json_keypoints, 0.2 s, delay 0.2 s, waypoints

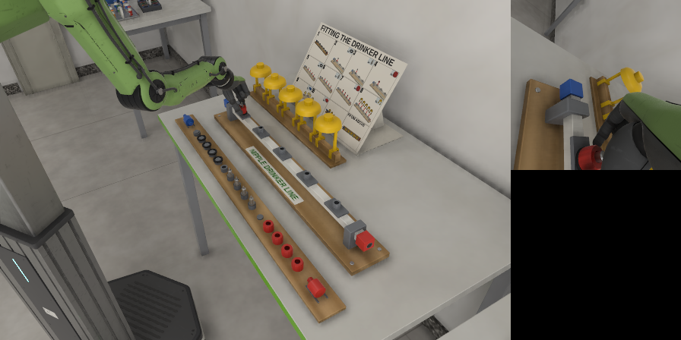R 565 -238 98, 8 -32 -95, 96 27 0, 20, tips 15 22 124, 15 71 125, 7 43 74, -10 40 66. Base. Camera -457 -821 786, 68 37 -63, 43 -90 -7
{"arm": {"points": [554.5, -200.4, 211.0, 545.5, -243.6, 97.7, 583.8, -232.9, 97.6], "thumb": [15.2, 22.2, 124.0], "index": [15.0, 70.9, 125.1], "middle": [6.7, 43.2, 73.8], "ring": [-10.0, 40.2, 66.1]}, "base": [0.0, 0.0, 0.000]}

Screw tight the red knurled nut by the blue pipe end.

{"arm": {"points": [535.6, -184.1, 200.7, 546.2, -247.2, 97.2, 581.2, -228.5, 97.0], "thumb": [15.1, 22.3, 123.9], "index": [15.0, 70.5, 125.0], "middle": [6.6, 43.3, 74.1], "ring": [-10.0, 40.0, 65.5]}}
